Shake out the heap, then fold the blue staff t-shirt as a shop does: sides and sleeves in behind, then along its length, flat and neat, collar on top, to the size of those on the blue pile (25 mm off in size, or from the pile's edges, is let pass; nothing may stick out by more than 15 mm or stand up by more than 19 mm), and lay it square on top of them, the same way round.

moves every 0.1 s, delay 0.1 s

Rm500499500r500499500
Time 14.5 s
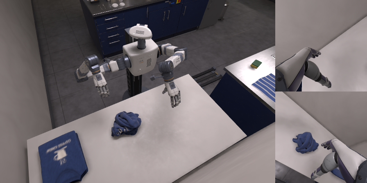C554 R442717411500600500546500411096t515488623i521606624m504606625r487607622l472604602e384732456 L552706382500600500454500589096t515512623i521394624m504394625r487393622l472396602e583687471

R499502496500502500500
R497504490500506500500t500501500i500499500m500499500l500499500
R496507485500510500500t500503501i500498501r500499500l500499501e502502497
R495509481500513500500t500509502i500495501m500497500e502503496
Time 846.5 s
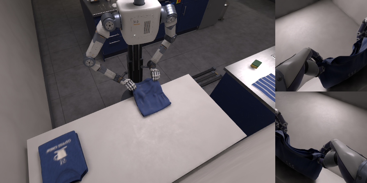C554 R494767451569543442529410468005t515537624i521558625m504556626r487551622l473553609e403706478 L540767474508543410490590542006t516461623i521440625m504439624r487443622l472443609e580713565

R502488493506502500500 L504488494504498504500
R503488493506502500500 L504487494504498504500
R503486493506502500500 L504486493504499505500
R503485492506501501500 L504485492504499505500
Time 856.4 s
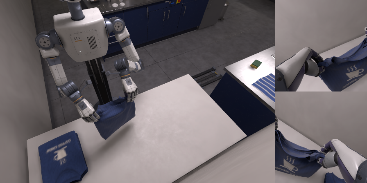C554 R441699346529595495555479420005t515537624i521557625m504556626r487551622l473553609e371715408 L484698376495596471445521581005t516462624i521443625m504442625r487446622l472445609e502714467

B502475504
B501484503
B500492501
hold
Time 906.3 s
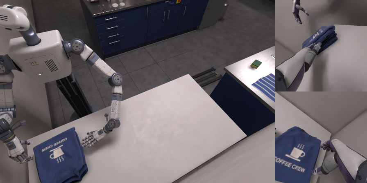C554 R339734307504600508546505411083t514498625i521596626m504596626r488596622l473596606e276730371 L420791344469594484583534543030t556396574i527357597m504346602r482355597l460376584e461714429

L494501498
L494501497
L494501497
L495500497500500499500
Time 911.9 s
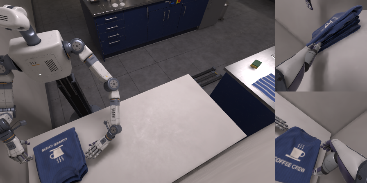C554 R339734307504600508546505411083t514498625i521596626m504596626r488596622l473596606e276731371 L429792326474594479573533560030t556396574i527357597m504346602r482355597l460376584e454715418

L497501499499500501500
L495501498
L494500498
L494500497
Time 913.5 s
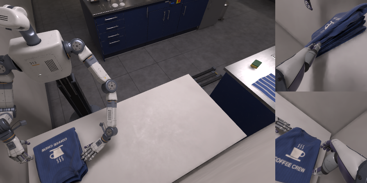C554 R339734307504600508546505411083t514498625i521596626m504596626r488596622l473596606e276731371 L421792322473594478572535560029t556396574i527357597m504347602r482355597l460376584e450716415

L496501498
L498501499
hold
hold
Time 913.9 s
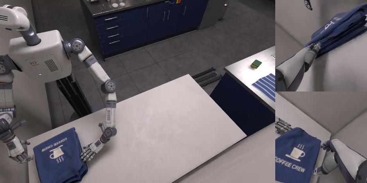C554 R339734307504600508546505411083t514498625i521596626m504596626r488596622l473596606e276731371 L420792321473594478572535560029t556396574i527357597m505347601r482355597l460376584e449716414

L504500502
L508500504
L512500506m499500501e507496503
L512500507m500500501
L513499507501500500500
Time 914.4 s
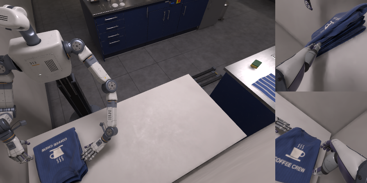C554 R339734307504600508546505411083t514498625i521596626m504596626r488596622l473596606e276730371 L422792323473594478572535560029t556396574i527357597m504347602r482355597l460376584e451716415

L512499507
L511499508500501500500
L509499510500503500500
L508500514500504500500
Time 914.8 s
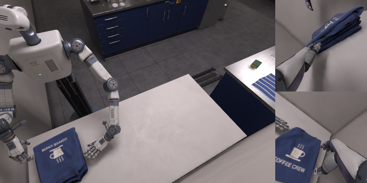C554 R339734307504600508546505411083t514498625i521596626m504596626r488596622l473596606e276730371 L426792325473594478572534560029t556396574i527357597m504347602r482355597l460376584e453715418

L506499517500504500500
L503499522500504500500
L501499523500504500500
L497500523500504500500
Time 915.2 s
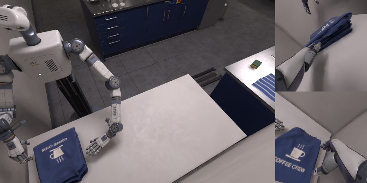C554 R339734307504600508546505411083t514498625i521596626m504596626r488596622l473596606e276730371 L429791333472594480576534555029t556396574i527357597m504347602r482355597l460376584e457714423

L494499520500504500500
L492499518501504500500e510496512
L492500517501503500500e509496511
L492499517500503500500e508497512
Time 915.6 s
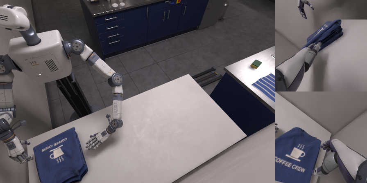C554 R339734307504600508546505411083t514498625i521596626m504596626r488596622l473596606e276730371 L427791341472594481579534551029t556396574i527357597m504347602r482355597l460376584e461714430

L491500517
L491499517500502501500
L490500517500502501500
L491499515500503500500
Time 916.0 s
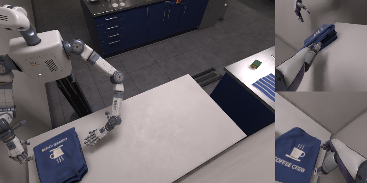C554 R339734307504600508546505411083t514498625i521596626m504596626r488596622l473596606e276730371 L423791348471594482581534549029t556396574i527357597m504347602r482355597l460376584e463713435

L490500515
L490499514500502500500
L490499514500502500500
L490499512500502501500
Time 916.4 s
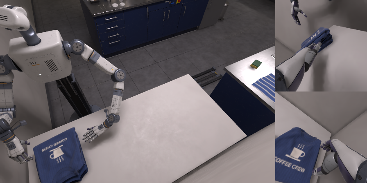C554 R339734307504600508546505411083t514498625i521596626m504596626r488596622l473596606e276730371 L419791354471594483582534546029t556396574i527357597m504347602r482355597l460376584e465713439

L490500512501502501500
L492500510e503497503
L493500508500501500500
L496500504
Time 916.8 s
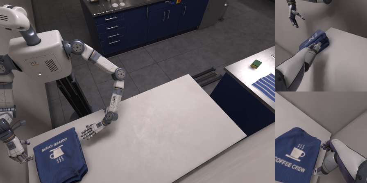C554 R339734307504600508546505411083t514498625i521596626m504596626r488596622l473596606e276730371 L416791358470594484583534544029t556396574i527357597m504347602r482355597l460376584e466712442

L498500502500501500500
hold
L500500500
hold
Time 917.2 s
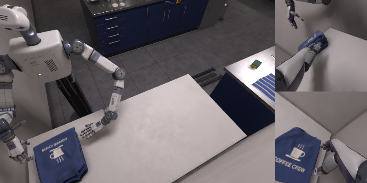C554 R339734307504600508546505411083t514498625i521596626m504596626r488596622l473596606e276730371 L414791360470594485583534543029t556396574i527357597m504347602r482355597l460376584e466712442

L498500500
L497500500
L495500499
L495500499
L494500498
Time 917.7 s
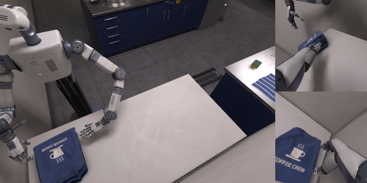C554 R339734307504600508546505411083t514498625i521596626m504596626r488596622l473596606e276730371 L413791360470594485583534543029t556396574i527357597m504347602r482355597l460376584e466712442

L494501498
L494501498
L494500498
L494500498
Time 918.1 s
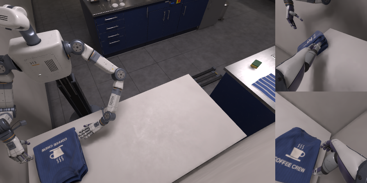C554 R339734307504600508546505411083t514498625i521596626m504596626r488596622l473596606e276730371 L411791359470594485583534543029t556396574i527357597m504347602r482355597l460376584e465713441

L495500498
L495500498
L495500497
L494501497
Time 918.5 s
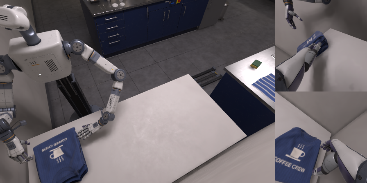C554 R339734307504600508546505411083t514498625i521596626m504596626r488596622l473596606e276730371 L409791358470594485583534543029t556396574i527357597m504347602r482355597l460376584e465713440

L494501497
L494501497
L495500497
L495500498
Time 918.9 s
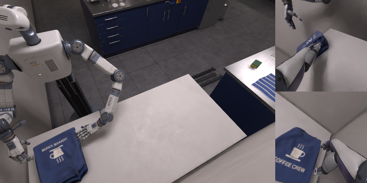C554 R339734307504600508546505411083t514498625i521596626m504596626r488596622l473596606e276730371 L406791357470594485583534543029t556396574i527357597m504347602r482355597l460376584e464714439

L495501498
L494501498
L494501497
L495500498
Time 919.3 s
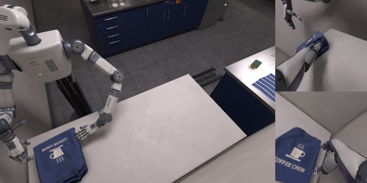C554 R339734307504600508546505411083t514498625i521596626m504596626r488596622l473596606e276730371 L405791356470594485583534543029t556396574i527357597m504347602r482355597l460376584e463715438

Lm500500499
hold
hold
L503500501
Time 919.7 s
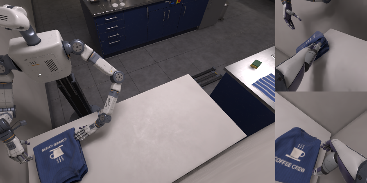C554 R339734307504600508546505411083t514498625i521596626m504596626r488596622l473596606e276730371 L403791355469594485583534543029t556396574i527357597m504347602r482355597l460376584e463715437

L506499502
L508499503499500500500
L509499504e505496504
L510500505
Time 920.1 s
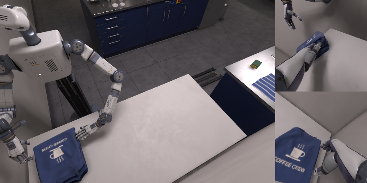C554 R339734307504600508546505411083t514498625i521596626m504596626r488596622l473596606e276730371 L405791356470594484583534543029t556396574i527357597m504347601r482355597l460376584e463715439

L512499505
L512500505
L512500505
L512500505
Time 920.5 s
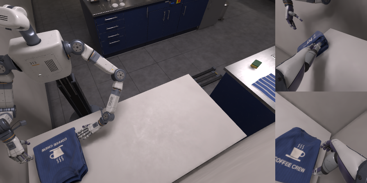C554 R339734307504600508546505411083t514498625i521596626m504596626r488596622l473596606e276730371 L409791358470594484583535543029t556396574i527357597m504347601r482355597l460376584e465713441

L511500505
L509500504
L507501503
hold
